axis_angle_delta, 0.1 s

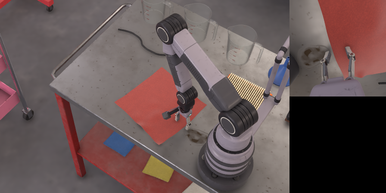R 230 -60 15, 3 0 -100, 98 -17 3, 44. Camera -248 838 1656, 34 -46 -82, -81 -59 -1

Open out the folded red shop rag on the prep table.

position: 0.6 -0.1 -0.2; rotation: -0.30 -0.96 0.01 0.8; gripper: 2.7
